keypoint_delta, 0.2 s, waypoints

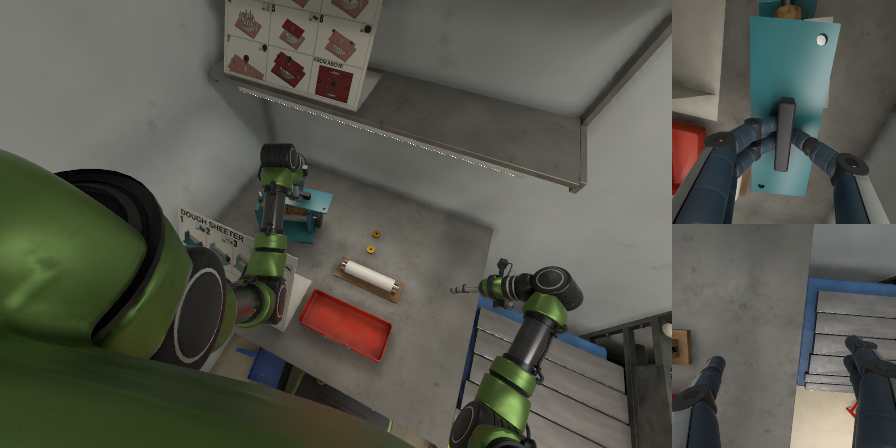R 426 805 261, 8 98 16, 96 -3 -27, 126, tips 0 -75 146, 12 74 147, -12 74 147. L -124 723 584, 0 100 0, 28 0 96, 10, tips 0 14 144, 12 -13 146, -12 -13 146. Base. Head 26 57. Camera 1808, 0 84 54, 100 0 0

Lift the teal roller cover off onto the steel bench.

R500500500 L539500484502500490504500510t500477489i500521490m500519491 B500500500 E499500
